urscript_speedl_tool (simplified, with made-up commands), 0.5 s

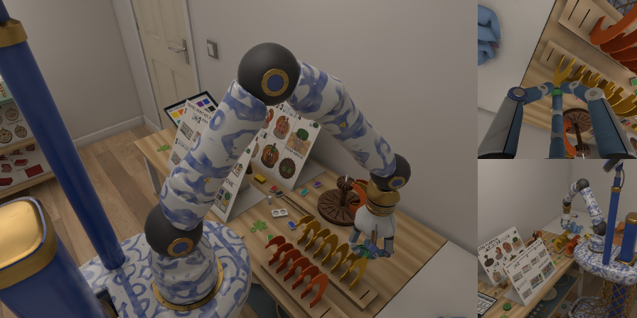R 273 670 488, 0 100 0, -60 0 80, 14, tips 0 -15 146, 12 7 146, -13 8 146. Base. Camera 821, -4 60 80, 100 6 0

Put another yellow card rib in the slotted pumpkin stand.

speedl(in_tool([-0.002, 0.006, 0.023, 0.00, 0.00, 0.00]), a=5)
rq_move(220)
set_thumb([0.000, -0.006, 0.000])
set_index([0.007, 0.004, 0.000])
set_middle([-0.005, 0.002, 0.000])
set_base([0.000, 0.000, 0.000])
